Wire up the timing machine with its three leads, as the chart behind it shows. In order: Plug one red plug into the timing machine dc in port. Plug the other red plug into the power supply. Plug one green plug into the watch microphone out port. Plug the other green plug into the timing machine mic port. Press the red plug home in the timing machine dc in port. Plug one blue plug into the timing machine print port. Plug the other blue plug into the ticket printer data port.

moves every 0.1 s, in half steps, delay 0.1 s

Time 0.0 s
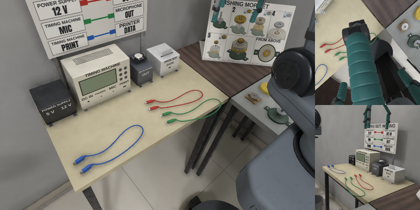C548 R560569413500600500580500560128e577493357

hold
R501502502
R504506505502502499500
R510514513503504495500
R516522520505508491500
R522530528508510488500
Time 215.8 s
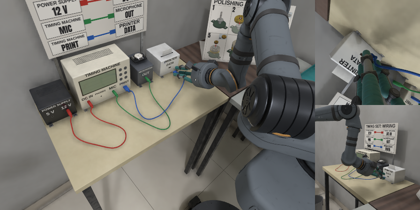C548 R531645435449550571527587458020e568549382

R493500511
R493500511
R495500509
R495500507
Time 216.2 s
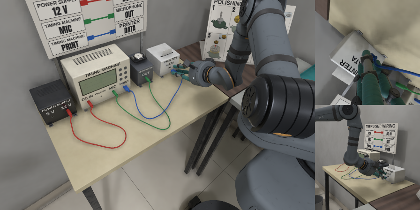C548 R529645437449550571526587458020e566550383

hold
hold
R500500500
hold
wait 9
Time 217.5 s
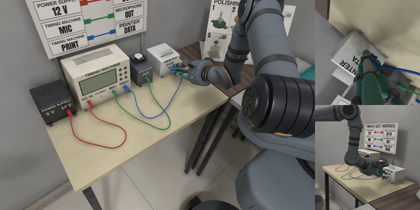C548 R529645438450550571527587458020e566550383

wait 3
R498500501499504498500
R498498504499506498500
R495498504500506500500
R497500505500506500500
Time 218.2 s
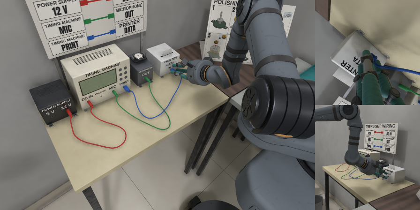C548 R529645439452550572526586457020e564549382

R497500505
hold
hold
hold
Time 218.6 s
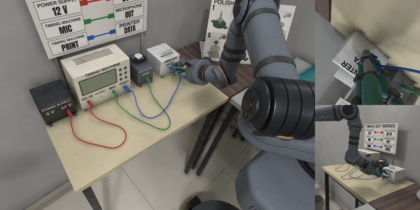C548 R528645439453551573525586456020e562549382

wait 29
R500500500500498500500
R500500500502496499500
R500500503502496499500
R498500504
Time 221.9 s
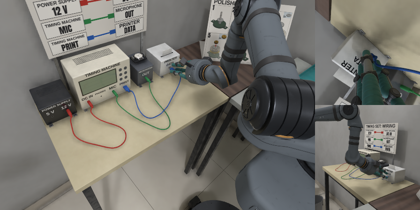C548 R528645439452550572526586457020e563549382

R497502505
R495502504
hold
hold
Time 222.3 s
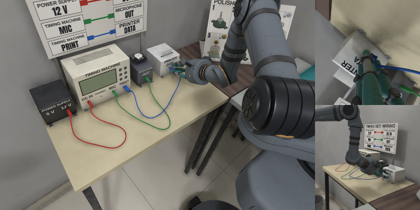C548 R528645440452550572526586457020e563549382

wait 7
R495502504
R495502507
R493500508
R492500509
R493500511
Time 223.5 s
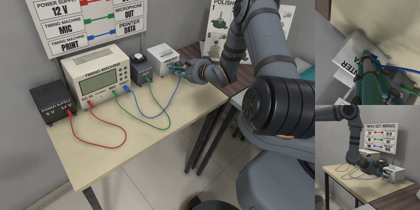C548 R528645440452551572526586457020e562549382

R493502511
R492502512
R490500513
R490500516
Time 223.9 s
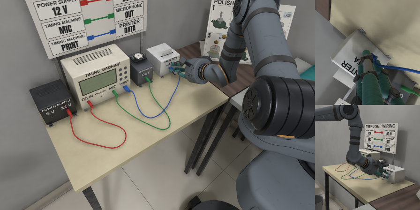C548 R527645441452551572527586456020e562549382

R490500516
R490500513
hold
R490500516
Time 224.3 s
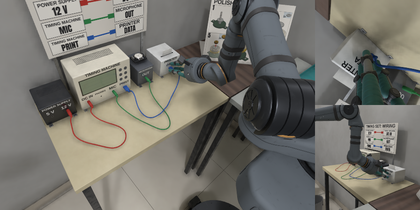C548 R527645441453552571527586456020e561548383

hold
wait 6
R493500511
R495502507
R497502505504500502500
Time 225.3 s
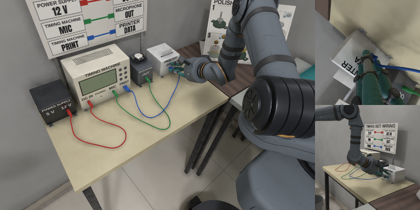C548 R527645441452551572527586456020e561549383

R498500501
R500500500
R502500499
hold
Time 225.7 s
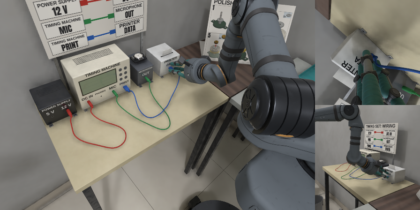C548 R527645441452550572526587457020e562549382

hold
hold
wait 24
R502500499500500500515
R500500500500500500506
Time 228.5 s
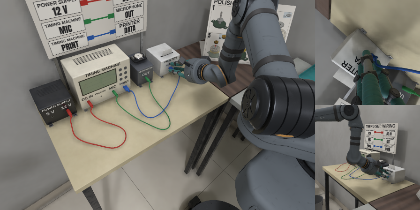C548 R527645441452550572526587458022e562550383

R500498500
R498498501
hold
hold
hold
